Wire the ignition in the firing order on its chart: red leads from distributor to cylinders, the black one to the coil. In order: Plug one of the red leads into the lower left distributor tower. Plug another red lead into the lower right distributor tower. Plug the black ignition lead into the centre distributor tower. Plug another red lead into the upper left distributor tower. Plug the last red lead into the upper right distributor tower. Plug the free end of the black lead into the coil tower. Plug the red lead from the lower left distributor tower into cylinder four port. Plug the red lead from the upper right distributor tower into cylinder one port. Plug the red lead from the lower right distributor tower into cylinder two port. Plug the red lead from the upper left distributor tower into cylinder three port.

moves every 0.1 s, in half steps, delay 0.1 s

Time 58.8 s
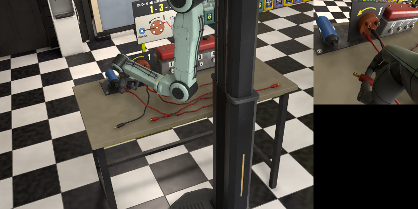C533 R439740654470595503560516578003t522540628i524571630m508554575r487551567e510696576

R542482559493534498500
R542482559493534498500
R544480557496536498500
R545480556496536498500
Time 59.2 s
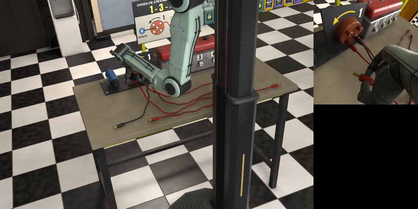C533 R449735668471596506579520558003t522540628i524571630m508554575r487551567e504694584

R544480557495534497500
R540482563495532497500
R534488565496530498500
R516508561497520500500
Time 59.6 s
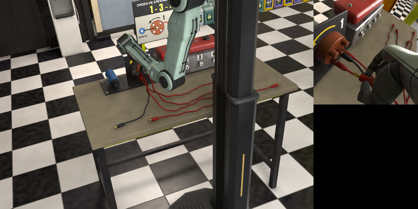C533 R458732681474596509591521536003t522540628i524571630m508554575r487551567e498691596

R497524554499510498500
R490528542
R489522527
R493510513
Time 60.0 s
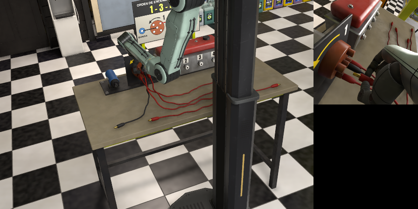C533 R457737691475596509593521531003t522540628i524571630m508554575r487551567e494688603

hold
R502500499
hold
R498500501
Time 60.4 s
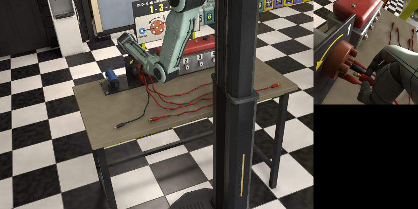C533 R457738692475596510593521532003t522540628i524571630m508554575r487551567e494688603

R496498508
R494498518
R495498519
R495498517
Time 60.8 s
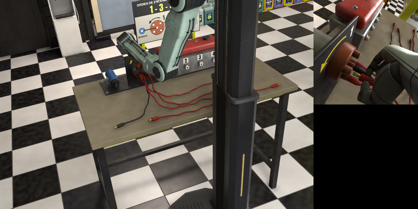C533 R456738695475596510593521532003t522540628i524571630m508554575r487551567e492686606

R494498512
R495498509
hold
R498498504
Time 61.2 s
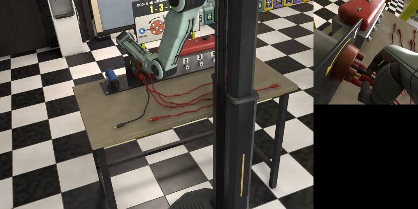C533 R455737696475596509593521532003t522540628i524571630m508554575r487551567e491685608

hold
hold
R495500509500502500500t502510496i502490495
R490498516t503512495i503488494
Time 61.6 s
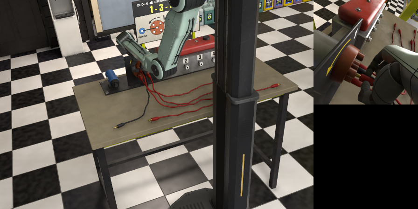C533 R455737697475596510593521531003t522540628i524571630m508554575r487551567e491685608

R487498518
R487498518t503512495i502487494
R485494523501500502500i501487493
R485494525
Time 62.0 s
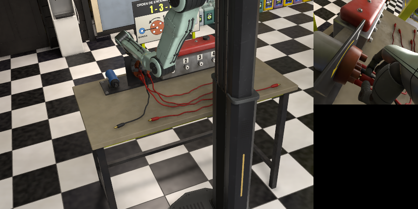C533 R453737699475596510593521530002t521541628i524571630m508554575r487551567e489683611

R486496524
R483496524t503512495i503487494
hold
hold
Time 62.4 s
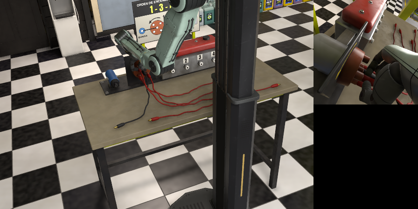C533 R453737701475596510593521529001t519542627i525571631m508554575r487551567e488682612

R490500510
R495500504
R499502498
R502504496
